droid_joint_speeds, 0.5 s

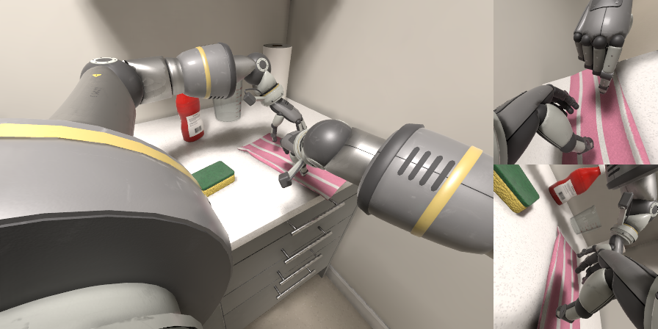R joints 113 -16 -93 81 47 -46 26, 551 359 56, 42 17 -89, 9 97 23, 41, tips 13 3 104, 13 76 105, 6 36 63, -8 34 56, -18 33 50. L joints -36 96 60 90 121 -63 -52, 595 445 56, 0 0 -100, -65 76 0, 50, tips 12 -8 105, 17 -71 105, 3 -71 105, -10 -71 102, -23 -73 92. Torso joints 164. Camera 241 74 360, 41 68 -61, 86 -52 0

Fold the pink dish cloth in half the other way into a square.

[-0.05, -0.14, 0.01, -0.22, 0.16, 0.14, -0.91, 0.50, 0.000, 0.000, 0.000, 0.000, 0.000, 0.000, 0.000, 0.000, 0.000, 0.000, 0.000, 0.000, 0.000, 0.000, 0.000, -0.19, 0.37, 0.02, -0.41, 0.41, -0.23, -0.70, 0.38, 0.000, 0.000, 0.000, 0.000, 0.000, 0.000, 0.000, 0.000, 0.000, 0.000, 0.000, 0.000, 0.000, 0.000, 0.000, 0.001]
